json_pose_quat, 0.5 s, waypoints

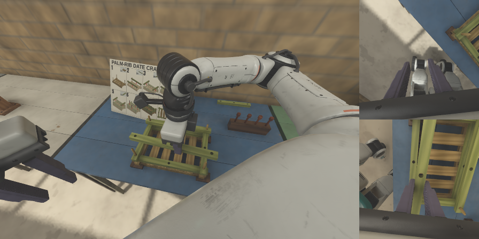R 316 -132 968, 0 -1 -100, 73 -68 1, 21. L 328 169 1039, 0 0 -100, 26 -97 0, 42. Base. Camera 139 -38 1333, 58 -32 -75, -48 -88 0
{"right": {"position": [0.316, -0.132, 0.968], "rotation": [0.004, 0.917, 0.398, 0.000], "gripper": 0.021}, "left": {"position": [0.328, 0.169, 1.039], "rotation": [0.001, 0.992, 0.129, 0.001], "gripper": 0.042}, "base": [0.000, 0.000, 0.000]}

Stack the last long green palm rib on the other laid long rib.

{"right": {"position": [0.306, -0.109, 0.961], "rotation": [0.000, 0.903, 0.429, 0.001], "gripper": 0.000}, "left": {"position": [0.327, 0.169, 1.038], "rotation": [0.002, 0.992, 0.129, 0.000]}}
